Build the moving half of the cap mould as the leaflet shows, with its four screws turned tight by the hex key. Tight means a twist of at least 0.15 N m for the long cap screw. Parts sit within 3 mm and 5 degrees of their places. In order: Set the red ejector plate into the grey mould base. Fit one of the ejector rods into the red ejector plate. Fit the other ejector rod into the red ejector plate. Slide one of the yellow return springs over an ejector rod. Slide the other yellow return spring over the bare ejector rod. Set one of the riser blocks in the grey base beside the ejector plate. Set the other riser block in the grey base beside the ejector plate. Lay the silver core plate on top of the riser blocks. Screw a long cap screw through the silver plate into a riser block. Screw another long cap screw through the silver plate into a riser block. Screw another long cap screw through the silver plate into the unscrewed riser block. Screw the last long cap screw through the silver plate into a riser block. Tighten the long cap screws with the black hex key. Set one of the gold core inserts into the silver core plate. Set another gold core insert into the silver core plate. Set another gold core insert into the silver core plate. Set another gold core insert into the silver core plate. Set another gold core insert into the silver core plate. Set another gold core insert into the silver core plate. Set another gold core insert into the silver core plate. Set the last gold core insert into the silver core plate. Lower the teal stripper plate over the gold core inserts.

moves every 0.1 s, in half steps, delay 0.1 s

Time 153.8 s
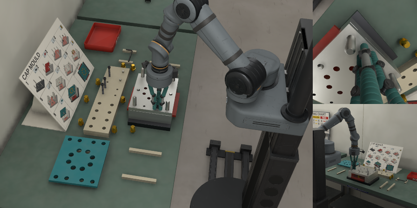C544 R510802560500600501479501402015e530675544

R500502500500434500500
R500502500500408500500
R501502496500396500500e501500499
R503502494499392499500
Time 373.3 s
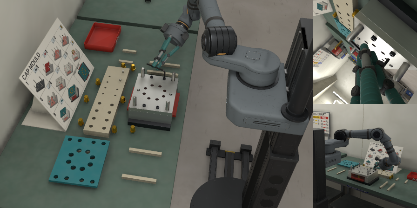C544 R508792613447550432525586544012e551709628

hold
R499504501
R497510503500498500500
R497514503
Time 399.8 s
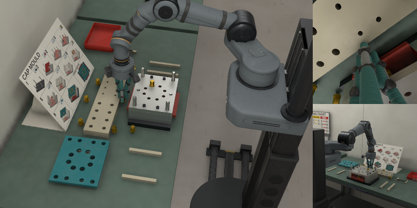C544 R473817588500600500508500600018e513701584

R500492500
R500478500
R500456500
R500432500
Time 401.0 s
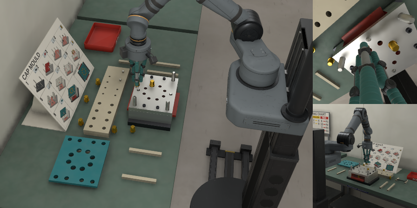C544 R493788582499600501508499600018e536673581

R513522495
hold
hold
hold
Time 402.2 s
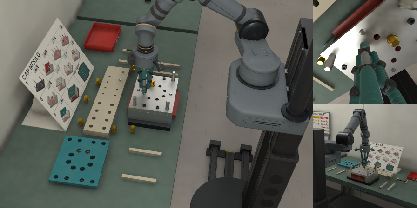C544 R496796581499600501508499600018e534678581

R500514500
hold
hold
R500502500500500500510
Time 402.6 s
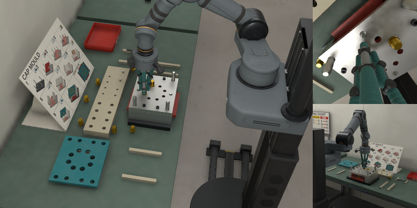C544 R496798581499600501508499600018e533679581

hold
hold
hold
R500498500
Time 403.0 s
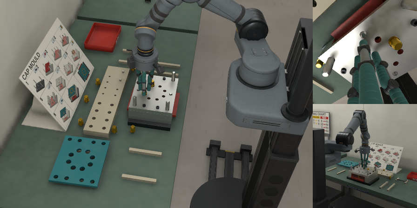C544 R496799581499600501508499600028e533679581

R500486500
R500472497
R497450486
R491436469500500500505
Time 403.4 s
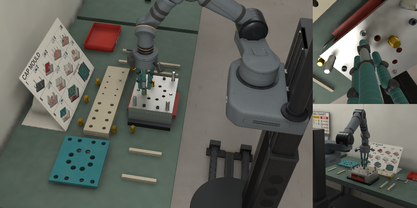C544 R496794581499600501508499600028e535675580

R484446441
R478468416500500497500
R472490402
R470508400
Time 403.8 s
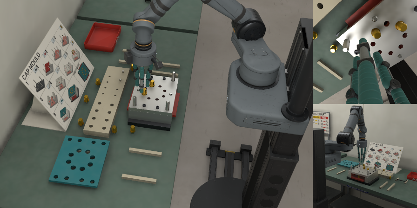C544 R492784567500600501508499600033e533671571

R475526410
R481538424
R487554444497500500500e472544465
R489564462e474550475
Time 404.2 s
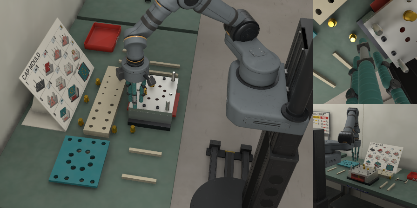C544 R487791549501600501508499600033e526678560

R495568482e478548485
R498564493
R500550497
R500534500
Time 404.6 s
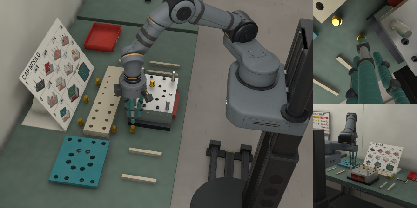C544 R486805545501600500508500600033e521688557

R501518501
hold
hold
hold
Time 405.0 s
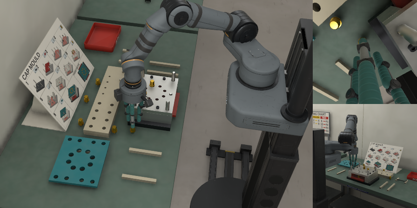C544 R485808545500600500508500600033e521689557

R497510500
R494522500
R494534500
R496542499501498501500
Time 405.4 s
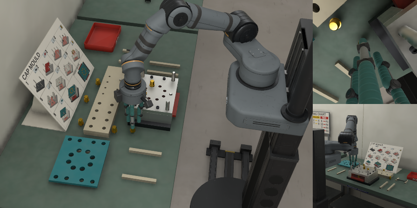C544 R485811545500600500508500600033e519693557

R499538499
R500526500499500501467
R500514500
hold
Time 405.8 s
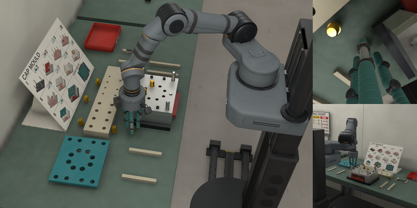C544 R485818545500600500508500600031e517697556

R500500500
hold
hold
hold
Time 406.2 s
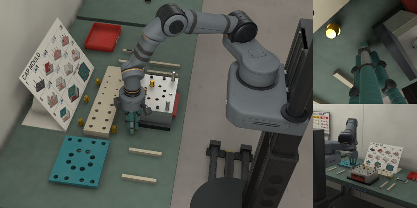C544 R484818545500600500508500600018e517697556

hold
R500498500
R500486500
R500472500
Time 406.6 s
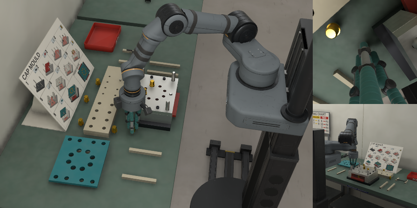C544 R484818545500600500508500600018e517696556

R500448500
R501430501501498499500
R504418507501494499500
R509416517501490499500
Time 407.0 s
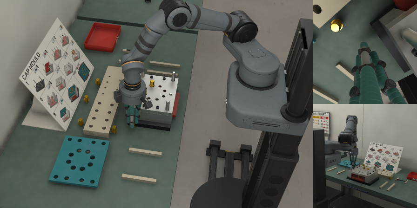C544 R485806545500600500506500600018e522686558

R517420532500478500500
R526426549500468500500
R535440565500458497500
R541454577500448497500e548464554
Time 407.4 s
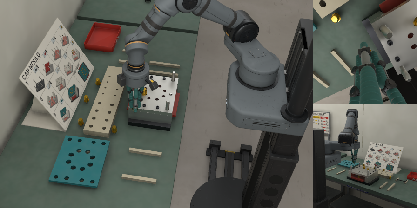C544 R489789553499600500487500599017e531673566

R544470585500444497500
R545484584501444499500
R535516565501456499500
R521542542501472499500
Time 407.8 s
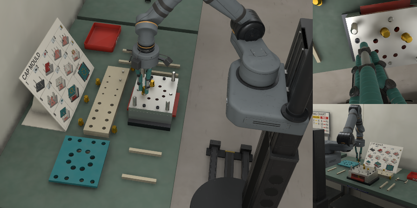C544 R499784570499600500449500586017e539669576

R511546521501486499500
R504534507
R501516501
R500504500
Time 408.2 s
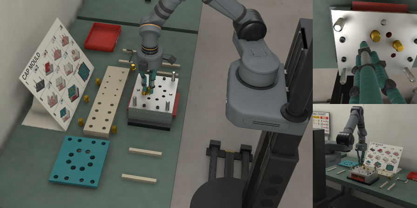C544 R501792574500600500442500581017e536673577

hold
hold
R501508499
R501516499499500501500
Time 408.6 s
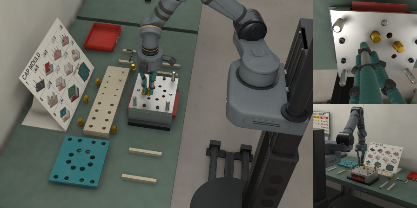C544 R501793574500600500442500581017e536673577

R501520499
R500518500
R500516500
R500518500
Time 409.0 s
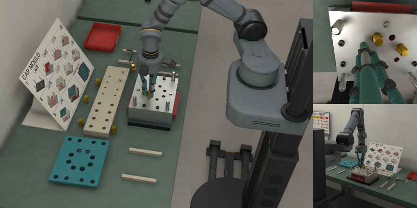C544 R501797574499600500442500581017e534676577

R500516500
R500514500
hold
hold
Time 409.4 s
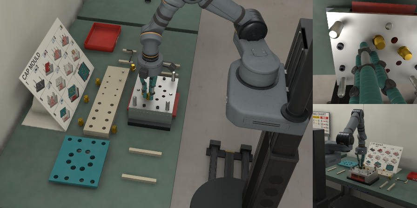C544 R501800574499600500442500581017e533677577

R500502500500500500510
hold
hold
hold
